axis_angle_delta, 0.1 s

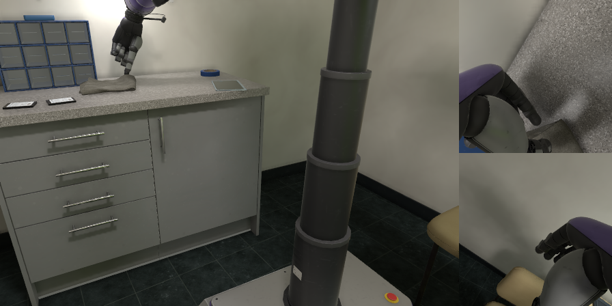R 660 77 1328, 0 0 -100, 100 0 0, 168, tips 26 -18 216, 37 182 218, 7 183 219, -22 184 213, -49 181 180. L -344 1094 979, -37 -42 -83, 1 -89 45, 17, tips 26 -51 217, 27 -111 219, 11 -77 130, -17 -70 116, -37 -68 104. Camera -663 -636 1231, 43 82 -39, 89 -46 0

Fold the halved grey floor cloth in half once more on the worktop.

right position: 0.0 -0.1 0.0; rotation: 0.78 -0.61 0.10 0.1
left position: -0.2 -0.6 1.9; rotation: 0.66 -0.39 0.64 4.7; gripper: 1.8; thumb: 0.0 0.0 0.0; index: 0.1 -0.1 0.0; middle: 0.0 0.1 0.0; ring: 0.0 0.0 0.0; little: 0.1 0.0 0.0
